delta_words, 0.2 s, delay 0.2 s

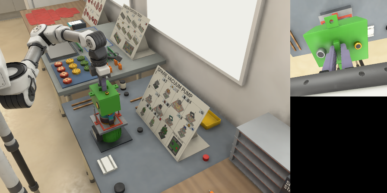R -208 642 934, 0 100 0, 48 0 -88, 12. Base. Camera 953, -2 60 80, 100 3 0

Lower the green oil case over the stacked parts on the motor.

R left 1 down 5 close 12 B500500500
